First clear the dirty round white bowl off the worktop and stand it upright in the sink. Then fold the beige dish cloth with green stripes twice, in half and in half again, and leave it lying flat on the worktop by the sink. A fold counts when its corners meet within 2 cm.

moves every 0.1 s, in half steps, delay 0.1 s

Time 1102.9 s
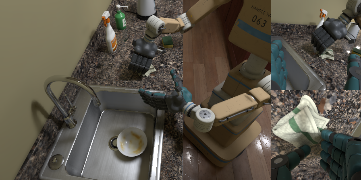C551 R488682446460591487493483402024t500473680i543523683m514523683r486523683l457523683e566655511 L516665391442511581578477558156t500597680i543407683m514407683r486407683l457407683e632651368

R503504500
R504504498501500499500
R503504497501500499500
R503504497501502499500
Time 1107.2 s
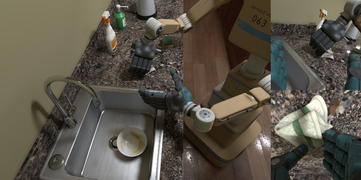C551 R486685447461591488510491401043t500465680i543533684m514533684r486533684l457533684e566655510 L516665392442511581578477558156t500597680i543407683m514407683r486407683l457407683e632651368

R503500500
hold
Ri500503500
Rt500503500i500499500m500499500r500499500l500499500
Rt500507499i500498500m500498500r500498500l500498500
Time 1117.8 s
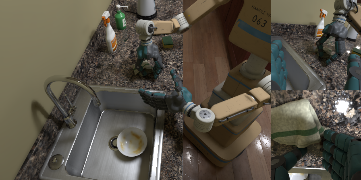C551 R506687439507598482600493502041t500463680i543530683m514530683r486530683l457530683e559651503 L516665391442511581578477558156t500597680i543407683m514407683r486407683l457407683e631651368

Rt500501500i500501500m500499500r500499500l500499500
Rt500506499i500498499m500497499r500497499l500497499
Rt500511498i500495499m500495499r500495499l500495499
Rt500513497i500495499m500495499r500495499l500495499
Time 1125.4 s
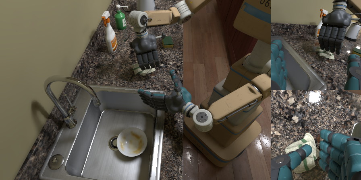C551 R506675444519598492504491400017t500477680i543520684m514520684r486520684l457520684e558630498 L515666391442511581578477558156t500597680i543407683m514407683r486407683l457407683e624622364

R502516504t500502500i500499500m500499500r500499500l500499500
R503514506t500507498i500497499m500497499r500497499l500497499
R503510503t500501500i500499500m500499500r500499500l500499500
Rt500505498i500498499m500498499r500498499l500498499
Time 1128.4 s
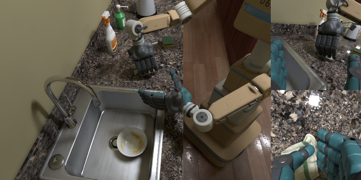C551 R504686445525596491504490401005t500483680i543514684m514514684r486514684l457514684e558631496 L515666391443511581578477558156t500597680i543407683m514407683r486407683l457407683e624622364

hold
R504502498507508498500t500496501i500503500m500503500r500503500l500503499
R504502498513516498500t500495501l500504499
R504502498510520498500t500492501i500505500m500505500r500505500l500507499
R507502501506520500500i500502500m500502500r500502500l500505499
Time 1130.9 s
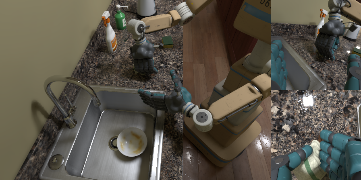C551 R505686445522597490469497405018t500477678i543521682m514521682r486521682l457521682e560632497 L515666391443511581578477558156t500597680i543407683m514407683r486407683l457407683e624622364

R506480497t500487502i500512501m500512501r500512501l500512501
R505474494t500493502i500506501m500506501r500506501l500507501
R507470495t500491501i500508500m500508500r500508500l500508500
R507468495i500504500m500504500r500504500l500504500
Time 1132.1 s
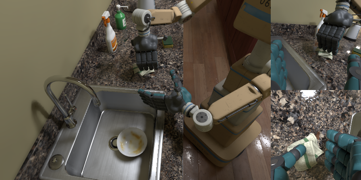C551 R504674444507599488493489401049t500461680i543536683m514536683r486536683l457536683e561632503 L515666391443511581578477558156t500597680i543407683m514407683r486407683l457407683e624622364

R497490503494474519500
R497490506494474519500
R497490503494476519500
R497492503495476520500t500499500i500501500m500501500r500501500l500501500
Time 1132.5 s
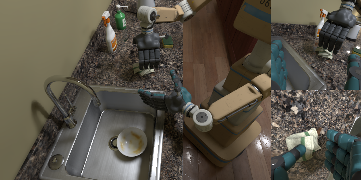C551 R503673445497599485512485402049t500461680i543536683m514536683r486536683l457536683e563633507 L515666391443511581578477558156t500597680i543407683m514407683r486407683l457407683e624622364

R497492503495476520500
R497492503494474519500
R496492504494474519500
R497494503495480517500
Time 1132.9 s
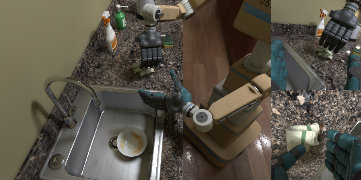C551 R501672446486597479533485407051t500460680i543537683m514537683r486537683l457537683e567634513 L515666391443511581578477558156t500597680i543407683m514407683r486407683l457407683e624622364

hold
R503496500499498501500
L510492501
hold
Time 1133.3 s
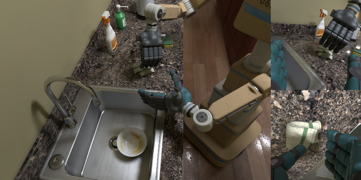C551 R501672446482596476540485410051t500460680i543537683m514537683r486537683l457537683e569634517 L515665391443511581578477558156t500597680i543407683m514407683r486407683l457407683e624622364

hold
R499496507
R494496516500500497500
R485498525501502493500
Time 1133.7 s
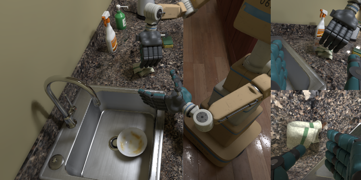C551 R500672447483596476540485410051t500460680i543537683m514537683r486537683l457537683e569634518 L515665391443511581578477558156t500597680i543407683m514407683r486407683l457407683e624622364

R479498529500502492500
R476500532501502490500
R476500535502504489500t500501500
R477502533502504489500t500500501
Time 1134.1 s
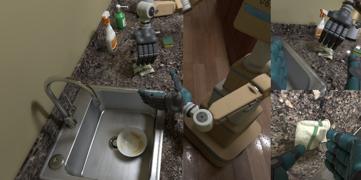C551 R495673453490597477537482409051t500460680i543537683m514537683r486537683l457537683e564629521 L515666391442511581578477558156t500597680i543407683m514407683r486407683l457407683e624622364

R481504529501502490500
R484508526501502490500
R487508520501504490500t500501500
R491510516502502489500i500499500m500499500r500499500l500499500
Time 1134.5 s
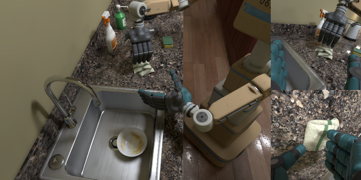C551 R490675460498597478534480408051t500460681i543537683m514537683r486537683l457537683e560624522 L515666391442511581578477558156t500597680i543407683m514407683r486407683l457407683e624622364

R493510513502502489500
R496512507502502491500
R500514503501504493500
R503516500
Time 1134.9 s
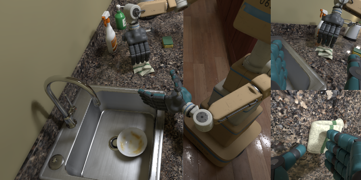C551 R489679462506598479530478407050t500461681i543536683m514536683r486536683l457536683e557623518 L515666391442511581578477558156t500597680i543407683m514407683r486407683l457407683e624622364

R504518501
R503516503
R503512503
hold
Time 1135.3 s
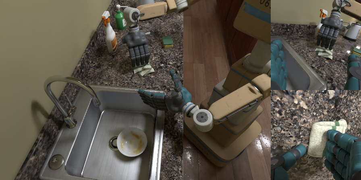C551 R489683462506598479529478407050t500461681i543536683m514536683r486536683l457536683e558624517 L515666391443511581578477558156t500597680i543407683m514407683r486407683l457407683e624623364

hold
hold
hold
hold
R504500498
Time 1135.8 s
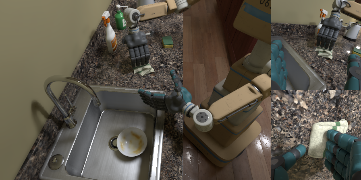C551 R489683462506598479529478407050t500461681i543536683m514536683r486536683l457536683e558625517 L515666391443511581578477558156t500597680i543407683m514407683r486407683l457407683e624622364

R504506498503500500500
R504508498
R504504498
R504504501
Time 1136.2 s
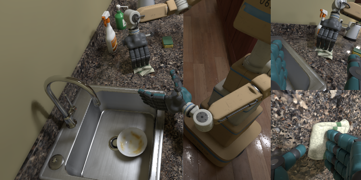C551 R489685462507598480529479407050t500461681i543536683m514536683r486536683l457536683e558625515 L515666391443511581578477558156t500597680i543407683m514407683r486407683l457407683e624622364

R504504501
R503502503
R501500501
hold
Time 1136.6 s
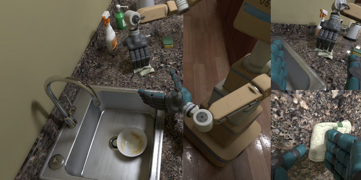C551 R489687462507598480529479407049t500461681i543536683m514536683r486536683l457536683e558626515 L515666391443511581578477558156t500597680i543407683m514407683r486407683l457407683e624622364

R503498500
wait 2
R504498498503500503500t500502499
R505498494507500504500t500505499i500498500m500498500r500498500l500498500
R507498493t500510497i500496499m500496499r500496499l500496499
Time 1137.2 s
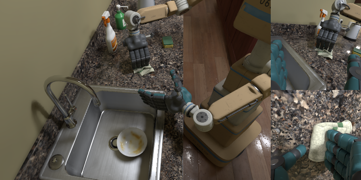C551 R489687462505598482529481406048t500462680i543536683m514536683r486536683l457536683e559626515 L515666391443511581578477558156t500597680i543407683m514407683r486407683l457407683e624622364

R507496493t500512497i500495499m500495499r500495499l500495499
R505496494t500500501i500499500m500499500r500499500l500499500
R505496494497500500500t500501502i500497501m500497501r500497501l500497501
R505496494496500499500t500501502i500497501m500497501r500497501l500497501
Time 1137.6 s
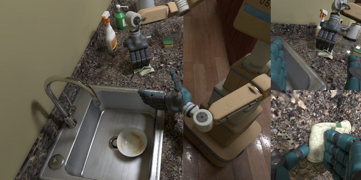C551 R489687461505598483530482406038t500469679i543532683m514532683r486532683l457532683e559627513 L515666391443511581578477558156t500597680i543407683m514407683r486407683l457407683e624622364

R505496494496500499500i500494501m500494501r500494501l500494501
R505496494t500504500
R505496494t500505500i500495500m500495500r500495500l500495500
R505496494i500494500m500494500r500494500l500494500
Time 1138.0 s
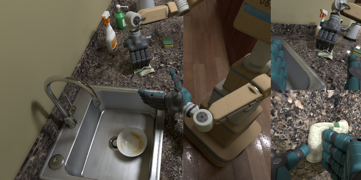C551 R490687459506598480529479407030t500471680i543527684m514527684r486527684l457527684e559627513 L515666391443511581578477558156t500597680i543407683m514407683r486407683l457407683e624622364

R504494493504500501500t500504500i500494500m500494500r500494500l500494500
R505494491513500504500t500504500i500495500m500495500r500495500l500495500
R505494491516500506500t500504500i500494500m500494500r500494500l500494500
R507494493514500505500t500504500i500494500m500494500r500494500l500494500
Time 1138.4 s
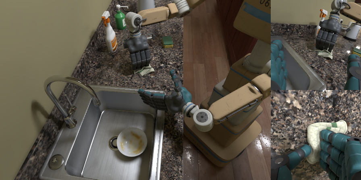C551 R490686458505599486530485406020t500475680i543521684m514521684r486521684l457521684e559628511 L515666391443511581578477558156t500597680i543407683m514407683r486407683l457407683e624622364

R504494496510500504500t500504500
R503496500506500503500t500504500
Rt500501500
Rt500508497i500496498m500496498r500496498l500496498
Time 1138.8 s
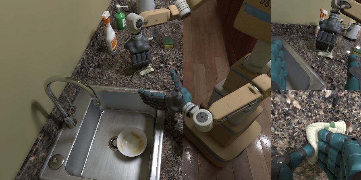C551 R490686457502600492530492405012t500479680i543516684m514516684r486516684l457516684e559630507 L515666391443511581578477558156t500597680i543407683m514407683r486407683l457407683e624622364

Rt500514494i500493497m500493497r500493497l500493497
Rt500519492i500491497m500491497r500491497l500491497
hold
Ri500493498m500493498r500493498l500493498
Rt500515494
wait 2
Ri500493498m500493498r500493498l500493498
Rt500515493
hold
Rt500516493i500493497m500493497r500493497l500493497
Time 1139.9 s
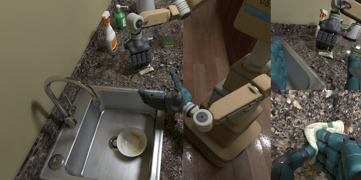C551 R490686457502600492530492405001t500484678i543511683m514511683r486511683l457511683e559630507 L515666391443511581578477558156t500597680i543407683m514407683r486407683l457407683e624622364

hold
R503494500
R503490500497500500500
R503484500494500497500
R506480500491500498500
R504476498490500499500
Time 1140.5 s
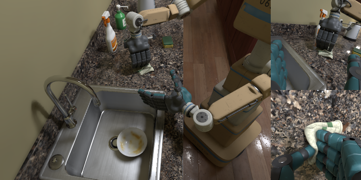C551 R490684457504599489530489405001t500484678i543511683m514511683r486511683l457511683e559629508 L515666391443511581578477558156t500597680i543407683m514407683r486407683l457407683e624622364

R504474498489500498500
R503472497487500496500
R504472496486500495500
R504474496487500496500
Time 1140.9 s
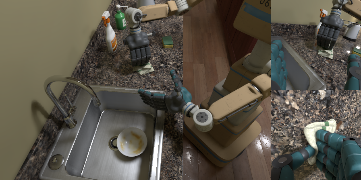C551 R491679457506598480529480407001t500485678i543511683m514511683r486511683l457511683e558626513 L515666391443511581578477558156t500597680i543407683m514407683r486407683l457407683e624622364

R504478496490500496500
R506484497
hold
hold
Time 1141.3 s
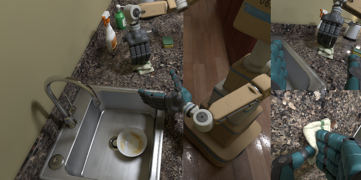C551 R491676456508596475529474408001t500485678i543511683m514511683r486511683l457511683e557624516 L515666391443511581578477558156t500597680i543407683m514407683r486407683l457407683e624622364

hold
R503492500497500500500
R501488501
R501480501496500499500
R503472500494500497500
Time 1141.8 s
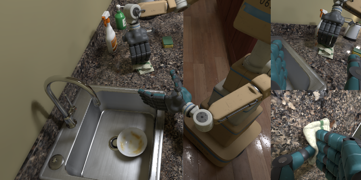C551 R491674456508596473529472409001t500485678i543511683m514512683r486512683l457511683e556623517 L515666391443511581578477558156t500597680i543407683m514407683r486407683l457407683e624622364

R504466498493500499500
R507464498491500498500
R506464497491500498500
R504466496490500496500
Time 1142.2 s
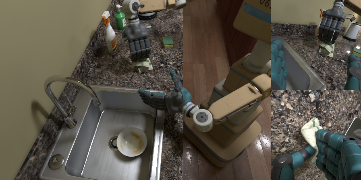C551 R491668455510594468528467410001t500485678i543512683m514512683r486512683l457511683e555620520 L515666391443511581578477558156t500597680i543407683m514407683r486407683l457407683e624622364

R504468493490500496500
R504472493491500498500
R503478494493500499500
R504484496
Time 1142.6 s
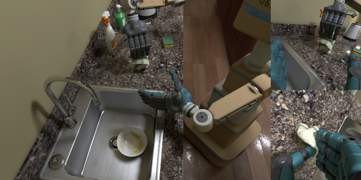C551 R492663454512592462527460412001t500485678i543512683m514512683r486512683l457512683e554617522 L515666391443511581578477558156t500597680i543407683m514407683r486407683l457407683e624622364

R504490498
hold
hold
hold
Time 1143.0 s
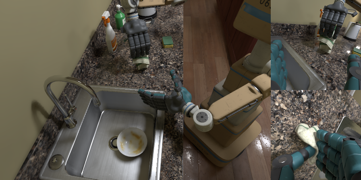C551 R492662454512591461527459413001t500485678i543512683m514512683r486512683l457512683e554616522 L515666391443511581578477558156t500597680i543407683m514407683r486407683l457407683e624622364

hold
hold
hold
hold
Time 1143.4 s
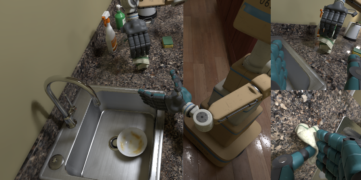C551 R491662454512591461527459413001t500485678i543512683m514512683r486512683l457512683e554616522 L515666391443511581578477558156t500597680i543407683m514407683r486407683l457407683e624622364

hold
R504494498
R503494497496500499500
R503494494493502499500
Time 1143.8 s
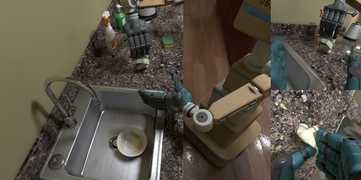C551 R492661453512591461527459413001t500485678i543512683m514512683r486512683l457512683e554616522 L515666391443511581578477558156t500597680i543407683m514407683r486407683l457407683e624622364

R502492491490506499500
R504492484487508496500
R501492482483508495500
R499492477481508496500
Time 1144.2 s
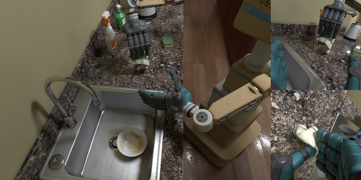C551 R491661450512587453523451416001t500485678i543512683m514512683r486512683l457512683e554616524 L515665391443511581578477558156t500597680i543407683m514407683r486407683l457407683e624622364

R499492475481510496500
R500494473480510495500
R502496474479510497500
R502496477480510498500
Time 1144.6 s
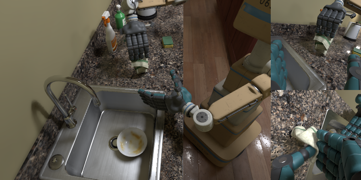C551 R490660444511578438514437424000t500486677i543512683m514512683r486512683l457512683e556617525 L515666391443511581578477558156t500597680i543407683m514407683r486407683l457407683e624622364

R500496476480510498500
R499496475480510498500
R498498473480510498500
R499498475480510498500
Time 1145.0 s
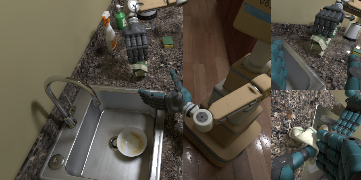C551 R489660439508569428508428431000t500486677i543512683m514512683r486512683l457512683e558619526 L515666391443511581578477558156t500597680i543407683m514407683r486407683l457407683e624622364

R499498477480508498500
R499496480484508499500
R501496484487506499500
R502496489492504500500
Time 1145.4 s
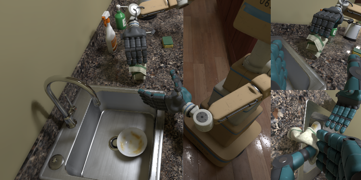C551 R488660434504559420503419441000t500486677i543512683m514512683r486512683l457512683e560622525 L515666391443511581578477558156t500597680i543407683m514407683r486407683l457407683e624622364

R503496494
hold
hold
hold
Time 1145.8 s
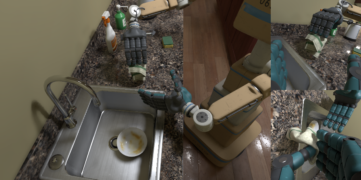C551 R488660433503557418503418443000t500486677i543512683m514512683r486512683l457512683e561623525 L515666391443511581578477558156t500597680i543407683m514407683r486407683l457407683e624622364

hold
hold
hold
hold
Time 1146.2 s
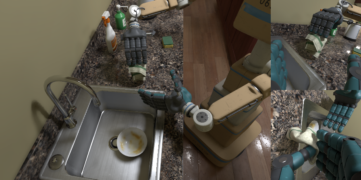C551 R488660433503557418503418443000t500486677i543512683m514512683r486512683l457512683e561623525 L515666391443511581578477558156t500597680i543407683m514407683r486407683l457407683e624622364

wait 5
R504494496
R505494488497500500500
R506494481
R506496479497500500500
